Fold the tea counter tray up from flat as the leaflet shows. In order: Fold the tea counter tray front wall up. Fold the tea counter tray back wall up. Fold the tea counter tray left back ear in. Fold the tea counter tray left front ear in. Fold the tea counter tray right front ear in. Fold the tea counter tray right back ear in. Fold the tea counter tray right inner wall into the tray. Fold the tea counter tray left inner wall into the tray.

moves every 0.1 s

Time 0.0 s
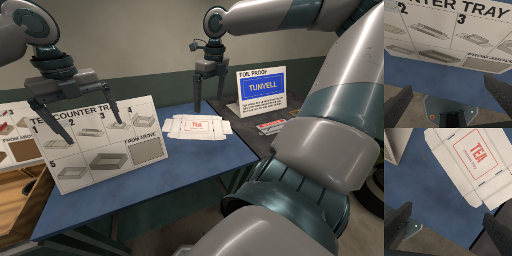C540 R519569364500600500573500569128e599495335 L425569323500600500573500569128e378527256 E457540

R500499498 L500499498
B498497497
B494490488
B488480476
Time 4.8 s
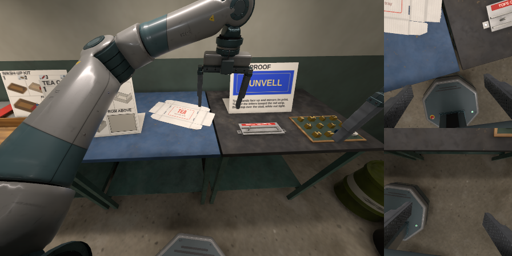C543 R618568302500600500600500490128e649493223 L525567347500600500600500490128e445526338 E506543

R501499503502499499500
R502499506504499499500e500500499
R504499509506498499500e499499497
R506499512508498498500e500499494
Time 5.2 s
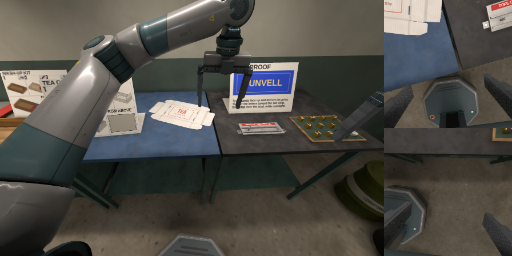C543 R619568304500600504600500491128e649493222 L525567347500600500600500490128e445526338 E506543

R508498515511497498500e500500492
R509497518513497497500e501501491
R510496520514496497500e501502489
R511495523516495496500e501502488
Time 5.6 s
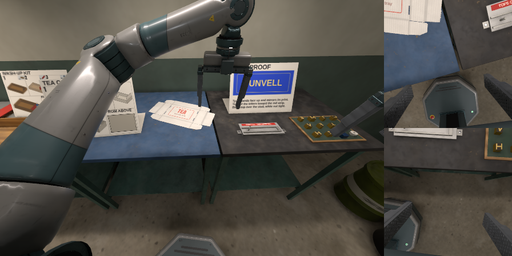C543 R622567311503598517600498495128e649494219 L526567347500600500600500490128e445526338 E506543

R512493525517493496500e501502486
R513489527519492495500e501503485
R513485528521491494500e501504483
R513482529522490493500e501505482
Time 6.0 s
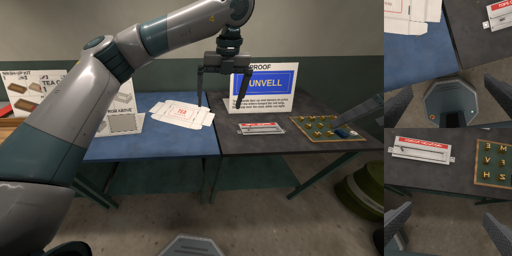C543 R627565320505592538600493503128e649495213 L525567347500600500600500490128e445526338 E506543

R511479529524489492500e501506481
R510475529525488491500e502508480
R507471527526486491500e502509479
R503466525526484490500e503511478
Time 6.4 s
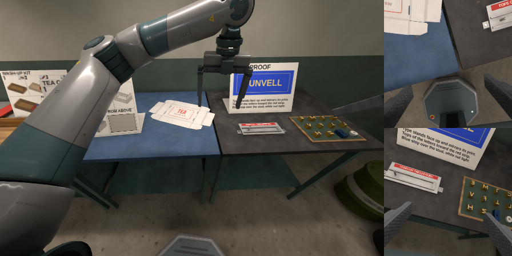C543 R631557330506577564597481514128e649497205 L525567347500600500600500490128e445526338 E506543

R500462522527483488500e504514478
R495459520529481487500e505518478
R490456516530479485500e507522478
R484454511532478484500e509528480
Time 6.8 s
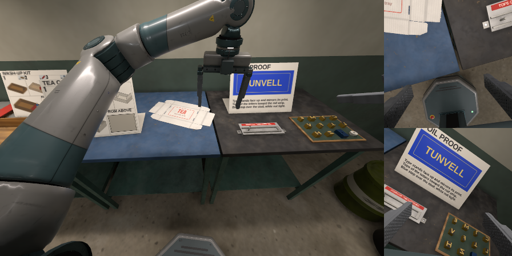C543 R631544338499551586588460525128e651502197 L525567347500600500600500490128e445526338 E506543

R478452506533477482500e512533483
R471454501533475481500
R464455497534474479500
R458459492534474478500
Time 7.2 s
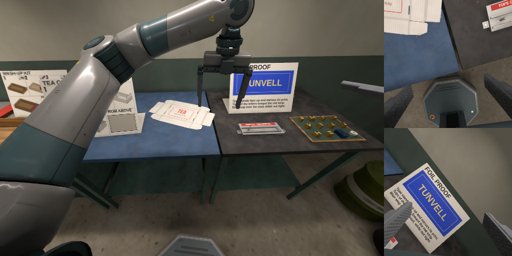C543 R622528340479517596568431527128e654513192 L525567347500600500600500490128e445526338 E506543

R452464487535474477500
R447470482535474476500e520552514
R441477476536473475500e519552521
R436486471535473474500e517550528
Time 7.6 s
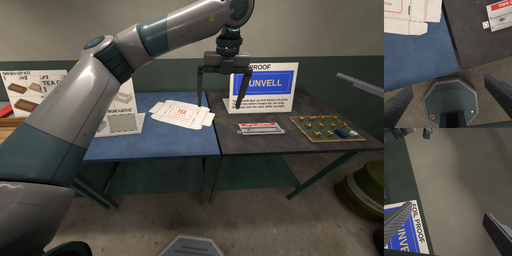C543 R605517335451488586538408509128e661531195 L525567347500600500600500490128e445526338 E506543

R433495466535472473500e515544531
R431504462535472472500e513541537
R432514459535471471500e511535541
R434524457534471471500e509529544
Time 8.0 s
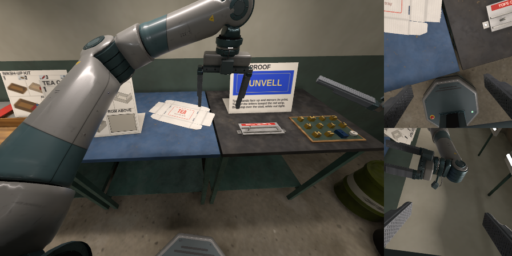C543 R582518322420480557507403475128e665545206 L525567347500600500600500490128e445526338 E506543

R439534457533471470500e506524546
R445543457533471470500e504521548
R453550459532471469500e502516549 Le502502500
R461556463531472469500e500511549
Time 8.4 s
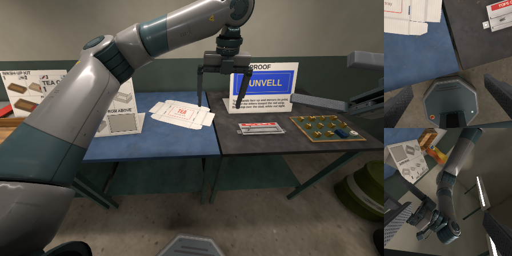C543 R563531308402496521490421439128e667552220 L525567347500600500600500490128e445526338 E506543

R469561467530472467500e498504551 Le502501500
R477565472529471466500e495500552
R489563481526473467500e494495548
R499560488525475467500e492490545
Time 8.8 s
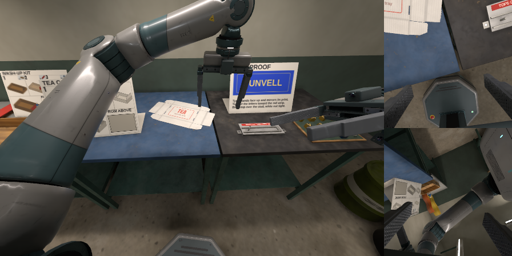C543 R554553299405531493490452413128e666553237 L525567347500600500600500490128e445526338 E506543

R507557494523476468500e492488542
R514552500522477468500e491486540
R520545506520479469500e489482538
R525539511518481469500e488480536
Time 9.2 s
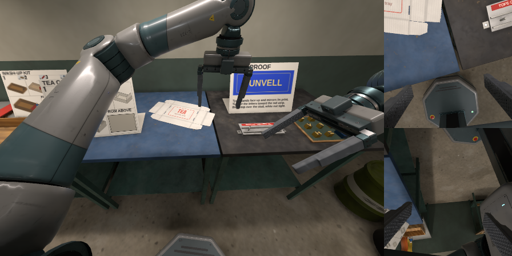C543 R558571298428567483504479402128e663548250 L525567347500600500600500490128e445526338 E506543

R528532514516483471500e488478531
R530525517515484472500e488480529
R530518518514486473500e488480526
R530512519512487475500e488481524
